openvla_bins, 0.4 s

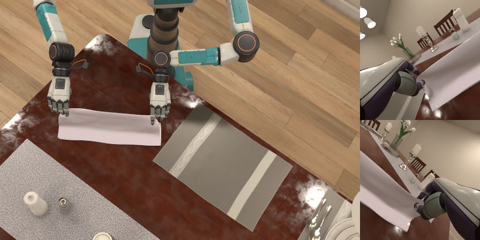R -434 -34 1565, -11 74 66, 5 67 -74, 0, tips 17 44 120, 21 60 122, 4 51 124, -13 51 120, -28 60 108. L -100 -16 1603, -11 74 66, -5 -67 74, 0, tips 19 -52 119, 21 -82 124, 4 -48 123, -12 -62 120, -27 -63 108. Camera 1557, 12 -40 -91

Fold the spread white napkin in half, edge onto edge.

130 118 161 106 127 126 0 128 128 128 128 128 128 128 128 128 128 128 128 128 128 128 130 117 162 105 127 126 0 128 128 128 128 128 128 128 128 128 128 128 128 128 128 128
